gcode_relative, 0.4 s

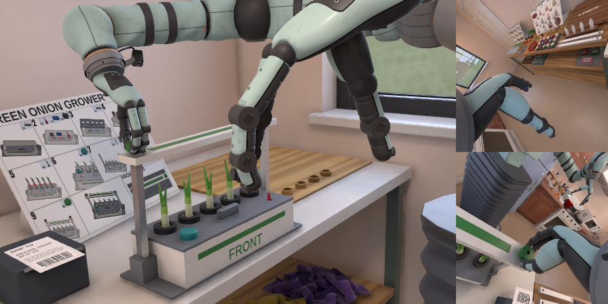R 461 -413 237, 0 0 -100, -18 98 0, 21, tips 12 22 104, 20 57 105, 6 55 105. L 456 114 335, 0 0 -100, -100 0 0, 81, tips 13 10 103, 18 -89 104, 3 -90 105. Base. Camera 628 387 421, -37 -90 -25, -92 39 -5

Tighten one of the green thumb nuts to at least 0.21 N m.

T1 G91 G1 X0.1 Y0.1 Z-0.2 A0.1 B0.0 C25.5 S26.8
T1 M100 (thumb) -1.3 -7.7 1.1
T1 M100 (index) 0.7 5.9 0.6
T1 M100 (middle) 0.0 5.0 0.7
T2 G91 G1 X0.9 Y0.5 Z-0.4
